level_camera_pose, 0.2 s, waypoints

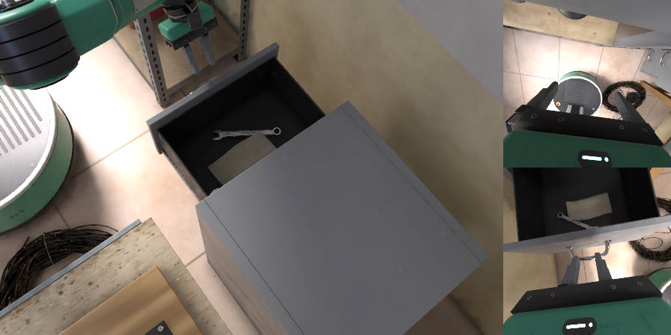R -60 879 572, 29 88 -39, -80 -1 -61, 30. L -406 650 859, 0 100 0, 60 0 -80, 110. Camera 1035, 5 94 35, 100 -6 0
R485720393529588461420499439030 L399662465500600500560500420110

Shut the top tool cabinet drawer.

R485722393529588462421500439030 L398662465500600500560500420110
